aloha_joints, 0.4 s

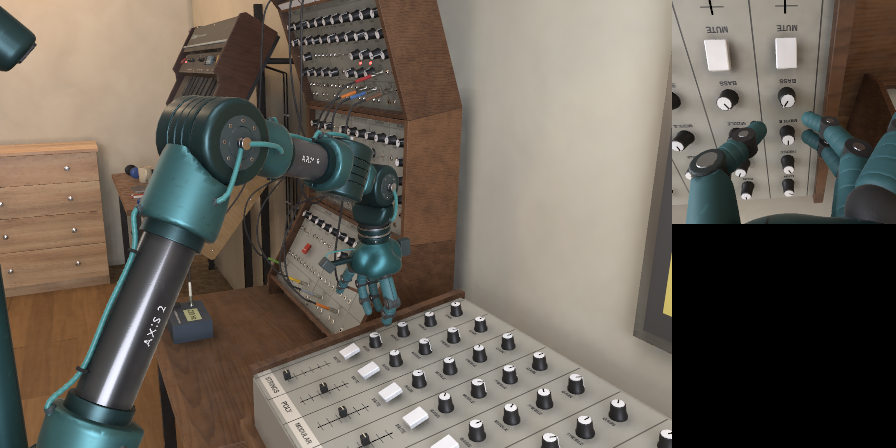R joints -28 26 88 0 58 -63, 559 282 263, 12 6 -99, -1 100 6, 36, tips 0 -28 144, 35 103 129, 12 26 147, -12 26 147, -35 99 132. Camera 68 -643 708, 39 89 -26, 92 -40 0
[-0.484, 0.449, 1.543, 0.007, 1.021, -1.096, 0.28, 0.000, -0.028, 0.144, 0.035, 0.103, 0.129, 0.012, 0.026, 0.147, -0.012, 0.026, 0.147, -0.035, 0.099, 0.132]

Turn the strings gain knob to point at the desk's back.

[-0.406, 0.633, 1.174, -0.031, 1.140, -1.139, 0.28, 0.000, -0.028, 0.144, 0.035, 0.103, 0.129, 0.012, 0.026, 0.147, -0.012, 0.027, 0.146, -0.035, 0.103, 0.128]
